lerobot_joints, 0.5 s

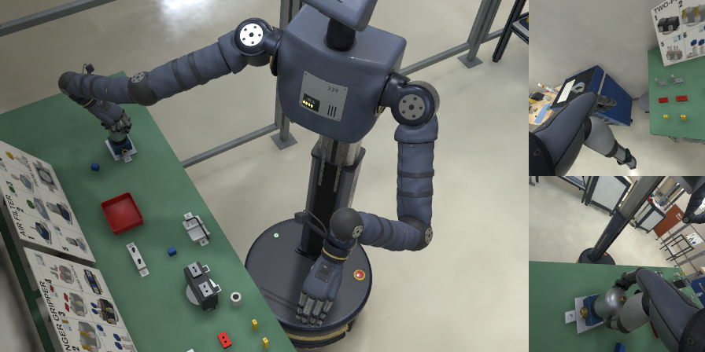R joints 61 43 120 42 -94 -103 160, 227 -656 106, 0 0 -100, -31 95 0, 46, tips 15 15 125, 24 76 126, 6 75 125, -10 40 66, -21 39 59. L joints 34 23 -19 114 21 -102 27, 553 200 305, 0 0 -100, -100 0 0, 96, tips 15 12 123, 21 -106 124, 4 -106 125, -13 -107 122, -28 -104 102. Torso joints 939. Base. Camera 1194 388 1658, -53 -27 -80, -48 88 2
{"right_j1.pos": 60.5, "right_j2.pos": 42.8, "right_j3.pos": 119.9, "right_j4.pos": 42.4, "right_j5.pos": -93.9, "right_j6.pos": -103.4, "right_j7.pos": 160.4, "right_grip.pos": 48, "right_thumb_x.pos": 15.3, "right_thumb_y.pos": 14.9, "right_thumb_z.pos": 124.9, "right_index_x.pos": 24.0, "right_index_y.pos": 76.2, "right_index_z.pos": 125.6, "right_middle_x.pos": 6.1, "right_middle_y.pos": 75.3, "right_middle_z.pos": 125.4, "right_ring_x.pos": -9.9, "right_ring_y.pos": 40.0, "right_ring_z.pos": 66.0, "right_little_x.pos": -21.2, "right_little_y.pos": 39.1, "right_little_z.pos": 59.3, "left_j1.pos": 33.7, "left_j2.pos": 22.5, "left_j3.pos": -19.4, "left_j4.pos": 114.3, "left_j5.pos": 20.5, "left_j6.pos": -102.4, "left_j7.pos": 26.6, "left_grip.pos": 100, "left_thumb_x.pos": 15.0, "left_thumb_y.pos": 12.0, "left_thumb_z.pos": 123.1, "left_index_x.pos": 21.1, "left_index_y.pos": -105.7, "left_index_z.pos": 124.2, "left_middle_x.pos": 4.0, "left_middle_y.pos": -106.2, "left_middle_z.pos": 125.3, "left_ring_x.pos": -12.6, "left_ring_y.pos": -106.9, "left_ring_z.pos": 121.5, "left_little_x.pos": -28.2, "left_little_y.pos": -104.4, "left_little_z.pos": 102.2, "t1.pos": 939.0, "forward.pos": 0.0, "left.pos": 0.0, "turn_left.pos": 0.0}

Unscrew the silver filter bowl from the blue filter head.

{"right_j1.pos": 60.8, "right_j2.pos": 37.6, "right_j3.pos": 114.6, "right_j4.pos": 45.9, "right_j5.pos": -98.4, "right_j6.pos": -100.5, "right_j7.pos": 144.8, "right_grip.pos": 29, "right_thumb_x.pos": 19.3, "right_thumb_y.pos": 60.8, "right_thumb_z.pos": 108.0, "right_index_x.pos": 21.3, "right_index_y.pos": 51.3, "right_index_z.pos": 118.6, "right_middle_x.pos": 5.1, "right_middle_y.pos": 53.2, "right_middle_z.pos": 117.7, "right_ring_x.pos": -9.8, "right_ring_y.pos": 39.9, "right_ring_z.pos": 60.6, "right_little_x.pos": -19.9, "right_little_y.pos": 39.2, "right_little_z.pos": 54.8, "left_j1.pos": 33.7, "left_j2.pos": 22.5, "left_j3.pos": -19.4, "left_j4.pos": 114.3, "left_j5.pos": 20.5, "left_j6.pos": -102.4, "left_j7.pos": 26.6, "left_grip.pos": 100, "left_thumb_x.pos": 15.0, "left_thumb_y.pos": 12.0, "left_thumb_z.pos": 123.1, "left_index_x.pos": 21.1, "left_index_y.pos": -105.7, "left_index_z.pos": 124.2, "left_middle_x.pos": 4.0, "left_middle_y.pos": -106.2, "left_middle_z.pos": 125.3, "left_ring_x.pos": -12.6, "left_ring_y.pos": -106.9, "left_ring_z.pos": 121.5, "left_little_x.pos": -28.2, "left_little_y.pos": -104.4, "left_little_z.pos": 102.2, "t1.pos": 939.0, "forward.pos": 0.0, "left.pos": 0.0, "turn_left.pos": 0.0}
